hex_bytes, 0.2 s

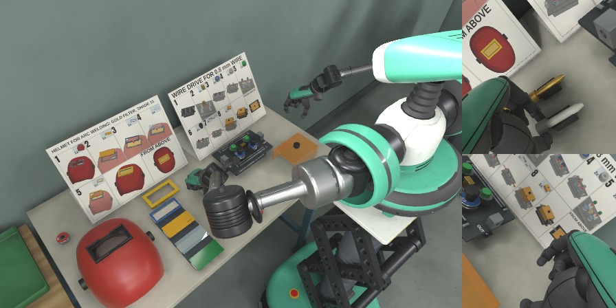R 257 880 1043, 0 100 0, -90 0 43, 32, tips 15 14 124, 15 79 125, 6 44 74, -10 40 66, -21 39 59. L -108 1009 754, 0 100 -1, 68 -1 -74, 5, tips 15 -31 124, 16 -58 125, 6 -44 72, -9 -40 64, -21 -40 57. Base. Camera 1032, 0 73 68, 100 0 0

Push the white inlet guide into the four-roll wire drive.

800800800800800800A94800800800800800800800800800800800800800800800800800800800800800FFF8008008008008008008017FE7E28017FF7E180B7FF7F1800800800
